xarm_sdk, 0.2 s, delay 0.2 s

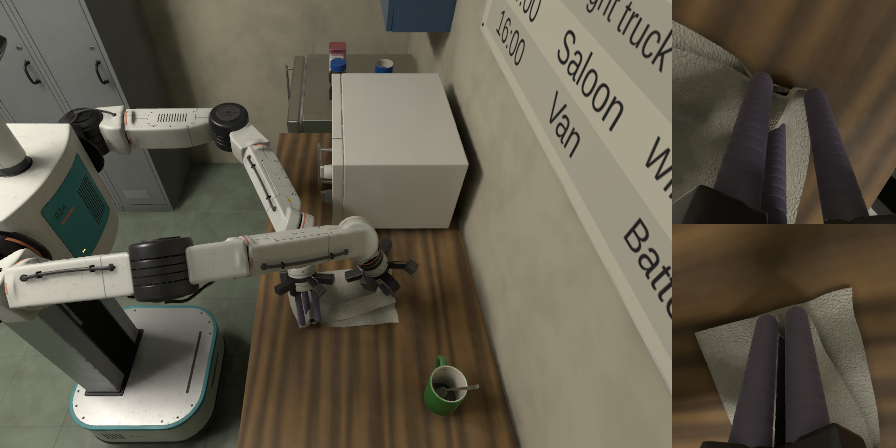R 876 -96 916, 41 2 -91, 50 -84 20, 10. L 665 -153 885, 11 -46 -88, -74 -63 23, 31. Camera 725 -676 1842, 1 66 -75, 100 -1 0
right.set_servo_cartesian([875.8, -96.1, 915.8, 167.5, -20.7, 35.2])
right.set_gripper_position(70)
left.set_servo_cartesian([665.2, -153.2, 884.5, 165.1, -24.1, -43.1])
left.set_gripper_position(225)

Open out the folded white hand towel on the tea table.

right.set_servo_cartesian([876.3, -96.2, 914.7, 167.6, -20.6, 35.2])
right.set_gripper_position(34)
left.set_servo_cartesian([658.2, -158.7, 883.4, 165.4, -23.9, -43.2])
left.set_gripper_position(409)
